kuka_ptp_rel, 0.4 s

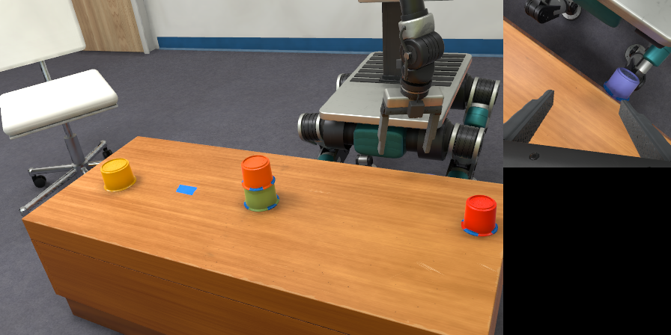R joints -10 71 13 99 -46 28 33, 410 117 470, -12 -17 -98, -46 88 -10, 102. Torso joints 54. Camera 1547 406 1118, -72 -48 -50, -48 87 -15

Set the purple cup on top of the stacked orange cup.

PTP_REL {A1 2.01, A2 6.78, A3 3.48, A4 -5.26, A5 7.90, A6 0.95, A7 5.17}
